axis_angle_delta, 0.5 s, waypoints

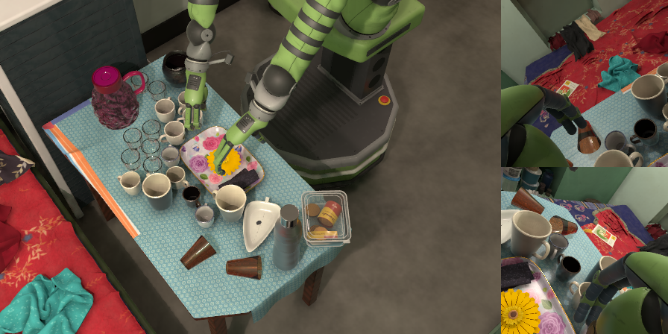R 617 107 775, 0 0 -100, 83 56 0, 49, tips 15 6 146, 23 69 143, 6 72 143. L 640 332 866, 0 0 -100, -100 0 0, 118, tips 15 27 141, 23 -110 144, 6 -110 144. Camera 1122 996 2116, -32 -42 -85, -78 63 -2

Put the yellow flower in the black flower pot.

right position: -0.9 6.9 -4.2; rotation: 0.01 0.00 1.00 10.5; gripper: 5.0; thumb: 0.0 0.1 0.0; index: 0.1 0.4 0.1; middle: 0.0 0.1 0.1
left position: 0.0 0.0 0.0
